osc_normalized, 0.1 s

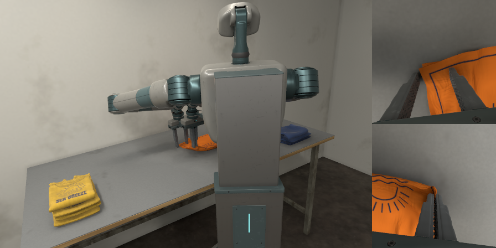R 370 224 54, 0 0 -100, -59 81 1, 3. L 487 310 14, 2 -3 -100, 60 -80 4, 58. Base. Camera -946 118 665, 93 10 -34, 8 -99 -8

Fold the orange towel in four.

[0.000, 0.000, 0.000, 0.000, 0.000, 0.000, 0.92, 0.000, 0.000, 0.000, 0.000, 0.000, 0.000, 0.10, 0.000, 0.000, 0.000]
